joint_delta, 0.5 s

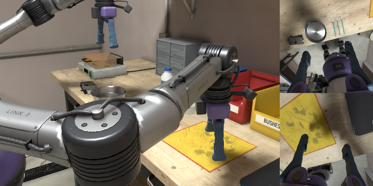R joints 90 57 -78 77 86 -93 57, 578 -434 66, 14 3 -99, -60 -79 -11, 100. L joints 116 8 -86 64 -69 108 -120, 513 33 253, 0 0 -100, 0 -100 0, 100. Torso joints 173. Camera 133 -799 391, 50 80 -34, 85 -53 -1

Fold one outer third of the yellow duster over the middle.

R533475466465524425544500 L501501498501502498500500
